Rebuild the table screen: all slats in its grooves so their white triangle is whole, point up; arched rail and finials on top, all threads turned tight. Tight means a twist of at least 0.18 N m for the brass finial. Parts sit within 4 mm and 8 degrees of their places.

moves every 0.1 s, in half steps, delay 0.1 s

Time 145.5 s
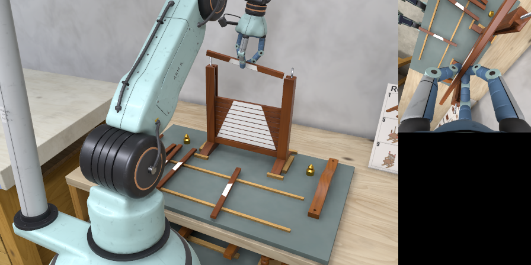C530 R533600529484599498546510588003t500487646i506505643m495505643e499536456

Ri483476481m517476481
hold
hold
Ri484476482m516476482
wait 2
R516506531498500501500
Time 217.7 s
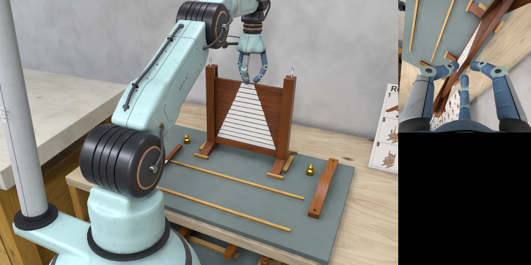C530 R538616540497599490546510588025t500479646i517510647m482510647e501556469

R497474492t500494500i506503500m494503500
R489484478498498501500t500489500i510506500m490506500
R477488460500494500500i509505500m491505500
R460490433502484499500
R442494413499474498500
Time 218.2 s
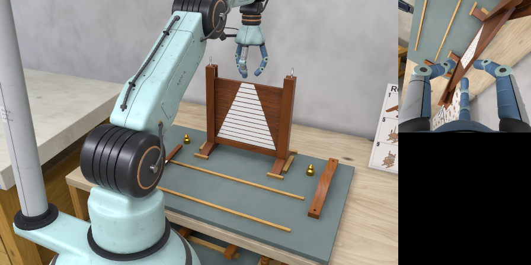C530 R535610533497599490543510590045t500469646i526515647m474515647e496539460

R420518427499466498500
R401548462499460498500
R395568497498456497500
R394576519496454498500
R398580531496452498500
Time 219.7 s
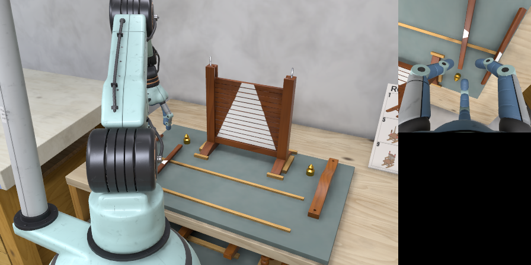C530 R457665544519597488425522562048t500468646i527516647m472516647e455559480

R416576535494470499500
R441562524497480500500
R472546513500490500500
R491526504
R498510501
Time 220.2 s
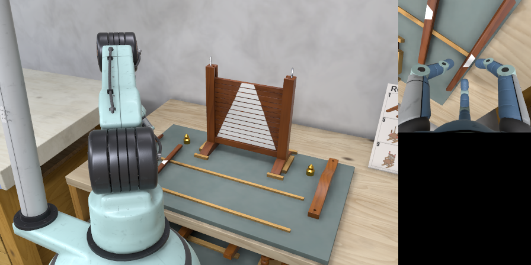C530 R442680551522597489414525545048t500468646i527516647m472516647e446576485

hold
hold
hold
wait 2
R498512501498502501500
R498524501
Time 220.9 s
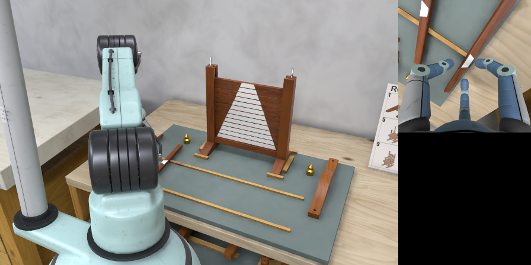C530 R441682551522597489414525545048t500468646i527516647m472516647e446577485

R498528501500502500500
R500524500
R500518500
R500512500
R500506500
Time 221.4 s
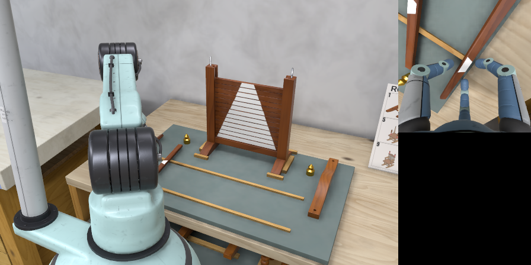C530 R441688551522597488415525546048t500468646i527516647m472516647e446583486

hold
Rt500505500i495497500m505497500
Rt500511500i489494500m510494500
Rt500511500i489494500m511494500
Rt500511500i490494499m512494499
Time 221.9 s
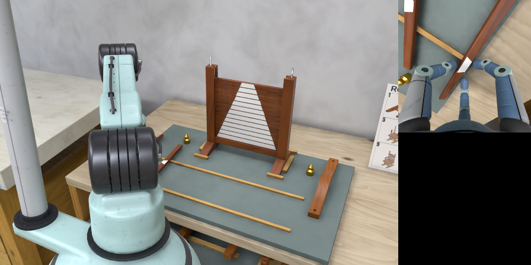C530 R441688551522597489415524546031t500478646i519511647m478513647e445583486

Rt500504500i495497499m506497499
Rt500499500i496498500m506497499
Rt500506498i493495497m507496497
Rt500519491i479487487m521487487
Rt500530482i468481473m531481474
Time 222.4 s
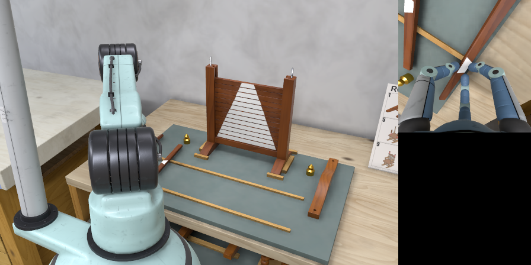C530 R441688551522597488415525546013t500481647i509508645m490509644e446583486

Rt500532479i470479471m530480472
Rt500530481i475479474m525480475
hold
Rt500529482i475478473m526478474
Ri474477473
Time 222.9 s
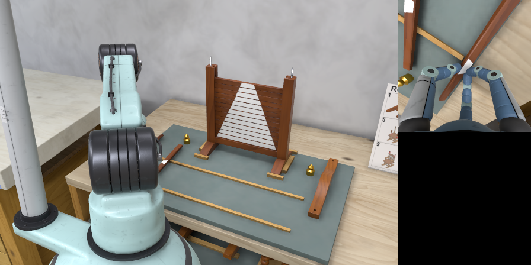C530 R441689551522597488415525546010t500485645i504510643m494510643e446583486

hold
hold
R500496500t500527483i475477474m525478475
R500492500
R500488500t500526484i476478475m524479476
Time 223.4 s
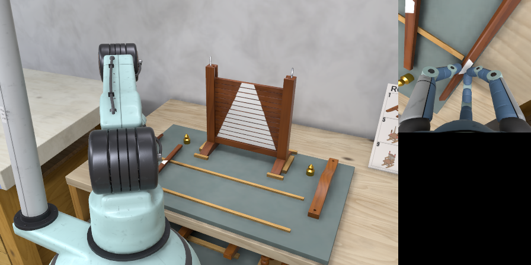C530 R441688551522597488415525546010t500485644i504511643m494511643e446583486

R502486499
R503486500
R503488500i477478476m523479477
R502494499
Rt500526485
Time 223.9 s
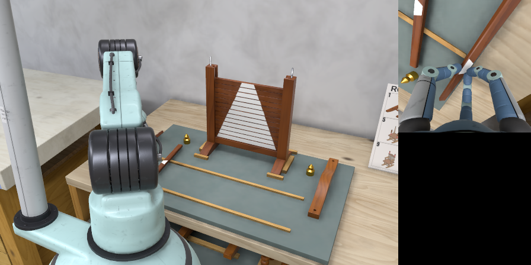C530 R442685551522597488415525546010t500485644i504511643m494511643e446580486

hold
hold
Rt500525485i477479477m523479478
hold
Ri478479478m522480479
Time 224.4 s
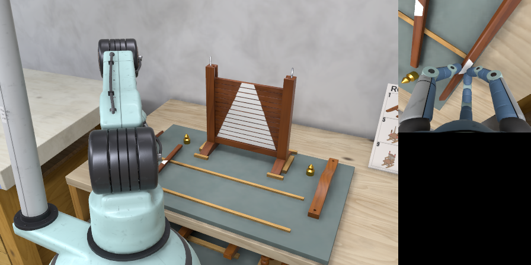C530 R442685551522597488415525546010t500485645i504511643m494511643e446580486

Rt500524486i479479479m522480480
Rm521480480
hold
R499498498501500502500i479480480
R494492485504500505500t500523487m521481481
R488484467507500512500i480480480
R484484449512500523500
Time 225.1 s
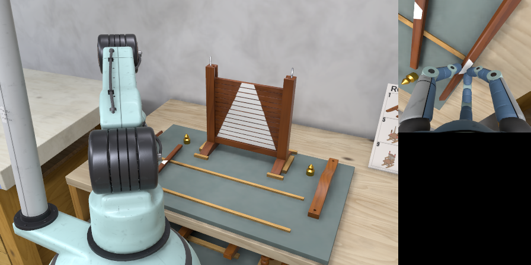C530 R441684549519598490414521547010t500485645i504511644m494511643e446577485

R487488440517500532500m520481481
R507496440518500537500
R530506447519498538500
R547514460516498535500
R552516473513500528500
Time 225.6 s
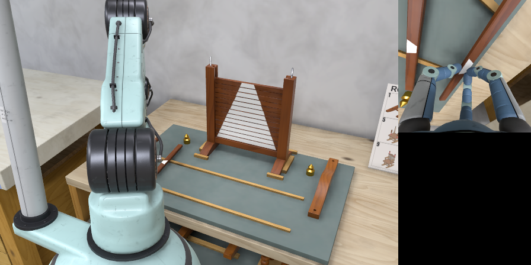C530 R443683533485599508413483546010t500485645i504511644m494511643e460552477

R536518485508502514500
R517516492504500505500i480481481m520482482
R503510498t500515492i487486488m513486489
Rt500500499i504495498m497495499
Rt500489502i516503503m485502503
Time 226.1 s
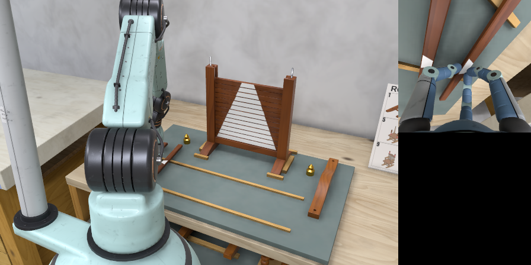C530 R448687531479597512414475545010t500485645i505511644m494511643e465553477

Rt500488502i519504503m482503503
Rt500490501i518505503m483505503
Rt500496500i508502501m493503501
Rt500501500i502500500
Rt500501500m501500500
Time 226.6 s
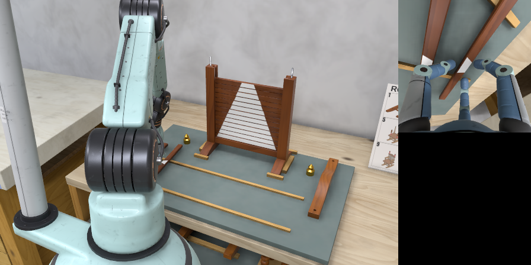C530 R448686531479597512414475545040t500473647i525514646m476514647e465553477

Rt500501500
Ri499500500
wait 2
R500492500
R500484500
R500480500t500507498i492495497m509495497
R500478500t500505500i496498500m504498500
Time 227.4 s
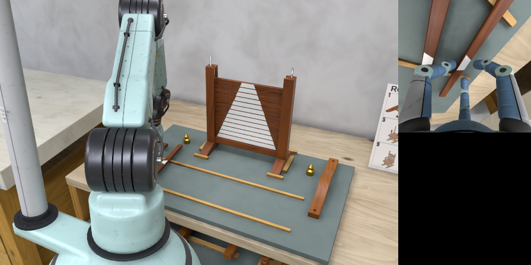C530 R448684531479597512414475545038t500473646i523514646m477514646e465552477

R496476501498500497500i497498501m503498501
R490476500494500492500t500502501i499499501m501499501
R483486500486502478500t500509497i489494495m511493495
R480496503480504467500t500501500i499499500m501499500
R485510504487504472500t500509497i489494495m511493495
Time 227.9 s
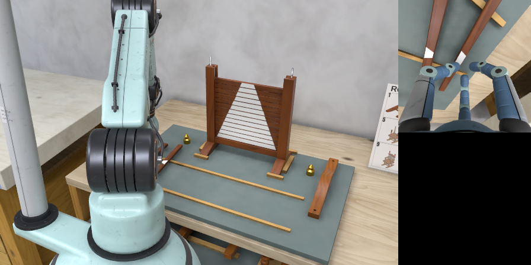C530 R446679531490599505413489547017t500483645i514508644m486508644e461548475

R492520503494502485500t500496502i504502503m496503503
R498514501
Rm493504503
R499500498
Ri501501500
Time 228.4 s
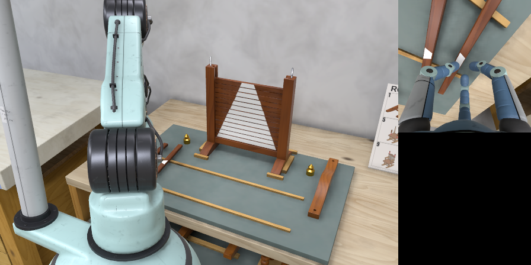C530 R445682531500600500413500549024t500479647i517510647m483510647e456553477

hold
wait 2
R502510499
R502518499500498500500
R502520499
R502514499
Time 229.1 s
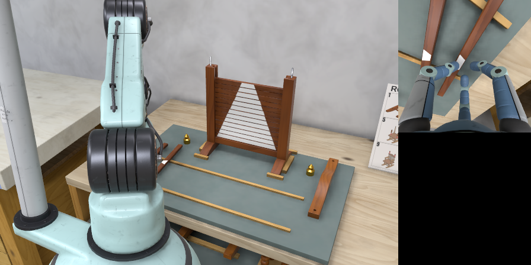C530 R445684531500600500412499548025t500479647i518510647m482510647e456555478

R502508499
hold
R503506498
R508506494
R512508493
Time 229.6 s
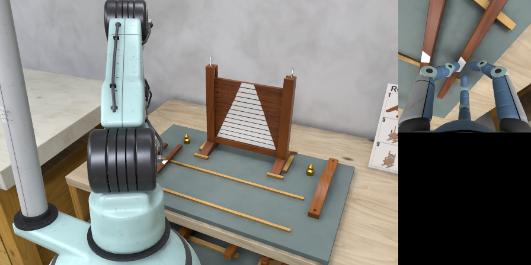C530 R445685531500600500412500548024t500481646i518510647m482510647e456555478

R512510493
R512508493t500498501
R511508494
R509504496
hold
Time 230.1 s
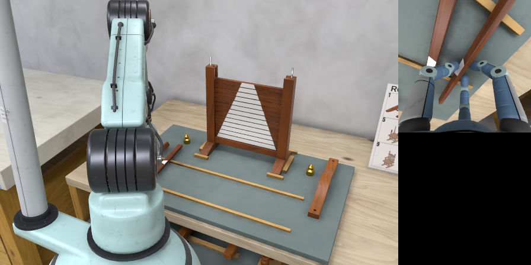C530 R449687529500600500412500548025t500479647i518510647m482510647e458555478

R502500499t500501500
Rt500506500i496497500m505497500
hold
Rt500506500i496497500m505497500
Rt500506500i495497500m505497500
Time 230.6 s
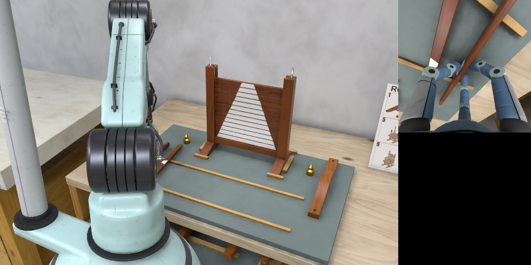C530 R449687529500600500412500548017t500484647i515508647m486508647e458555478

Rt500501499i499500499m506497499
Rt500513493i485491491m515491490
R500500500t500524485i473484479m527483478
Rt500532477i468479470m531479469
Rt500532477i474481475m526480474
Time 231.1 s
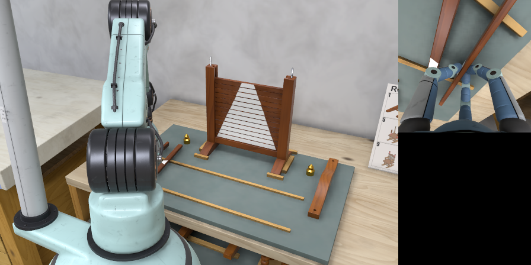C530 R449687529500600500412500548004t500486647i506506643m495506644e458555478

Ri472481473m525480475
Rm525479475
hold
hold
R500480500m524478476
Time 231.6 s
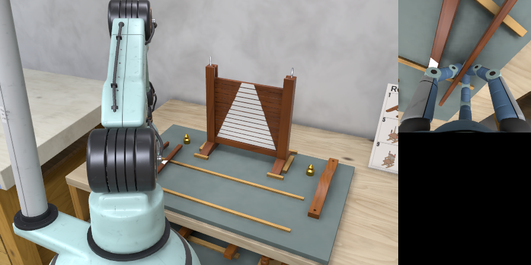C530 R449687529500600500412500548003t500487646i505506643m495506643e458555478

R503454500500502500500
R516424498500512500500t500531479m528481472
R534404499500524503500
R559402498498534504500
R580410500498540504500
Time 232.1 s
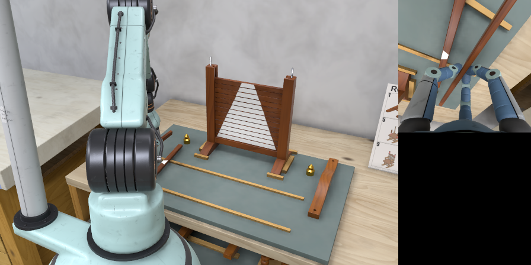C530 R453672528499600501417499556003t500487646i505506643m495506643e461544472

R587418499496544505500
R587420499496548505500
R586424501496550505500
R586424501496550505500
R584426499496552505500
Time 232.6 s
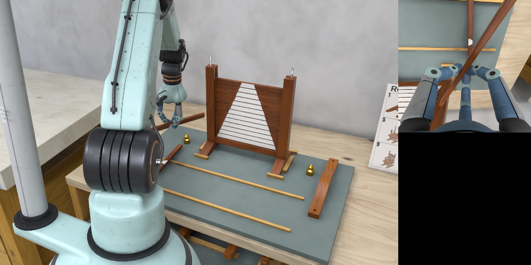C530 R476649528494600500449497586003t500487646i505506643m495506643e473532461

R586426498494552505500
R584426499494550505500
R584426502494550505500
R586424501494550505500
R587426499494548505500
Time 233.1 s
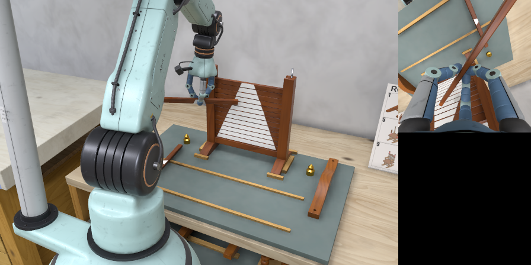C530 R501626528488599500501500600003t500487646i505506643m495506643e485528453

R589424498492546503500
R589422498491544504500
R586424501492538503500
R578434504494532502500
R557456510497520502500
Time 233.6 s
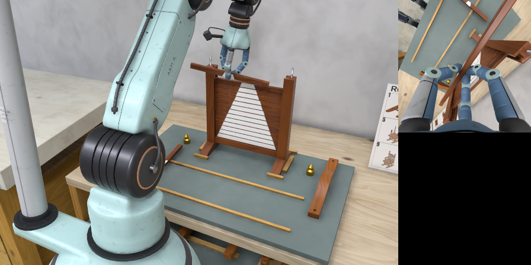C530 R523606528483599499538507592003t500487646i505506643m495506643e493531453

R536476515498510501500
R516492511
hold
R500500500
hold
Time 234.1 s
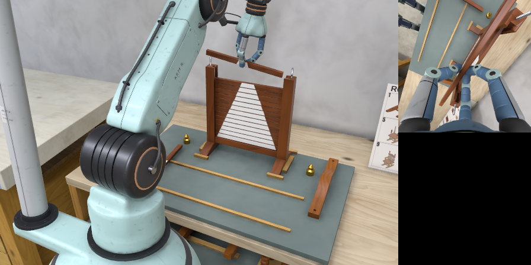C530 R532600530482598499547509588003t500487646i505506643m495506643e499537456

hold
hold
hold
R516506531
R530512557
R529518556499500498500
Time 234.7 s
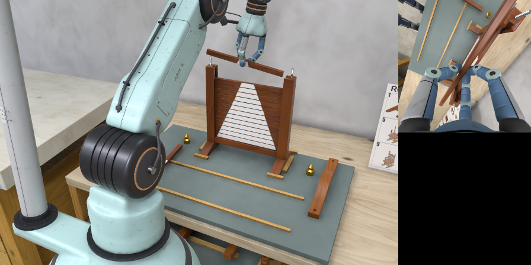C530 R533599532483598499547509588003t500487646i505506643m495506643e500540458

R519516536503500498500
R506514515
R502512503500500500500
R501516502
R503520500497500500500
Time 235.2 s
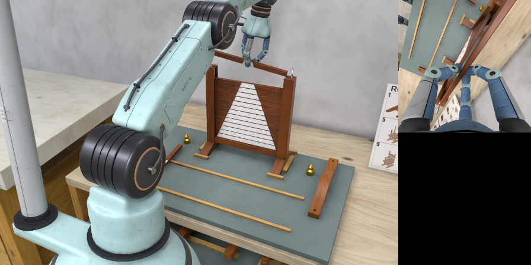C530 R538603540483599500547508588003t500487646i505506643m495506643e505556467

R503516498495500496500
R503516498494500492500
R502516499494500489500
R500518500494500489500
R498524501496500491500
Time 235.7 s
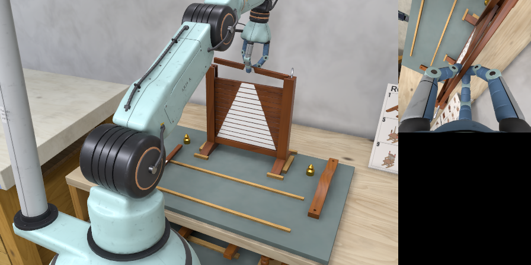C530 R539609540489599495547509588003t500487646i505506643m495506643e503556468

R497530502494500492500
R498532501
R498534501
R500518500
R500506500
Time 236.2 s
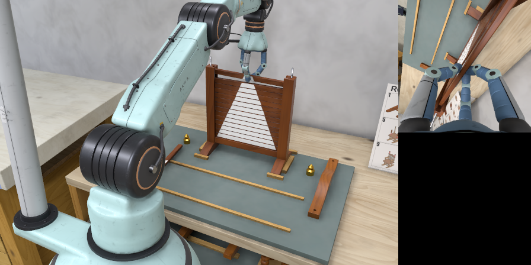C530 R538617540494599492548510587003t500487646i505506643m495506643e502556469

hold
hold
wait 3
Rt500517491i484489488m516489488
Rt500501500i499500500m501500500
Rt500498500i502501500m498501500
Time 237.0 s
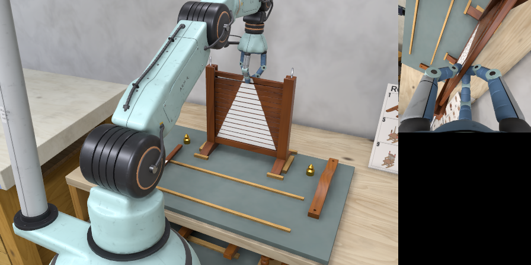C530 R538617540494599492548510587004t500486646i506506643m495506643e502556469

Rt500496500i503502500m497502500
Rt500495499i505502500m494502500
Rt500495500i507502502m492502502
Rt500498500i507502502m492502502
Ri506501502m494501502
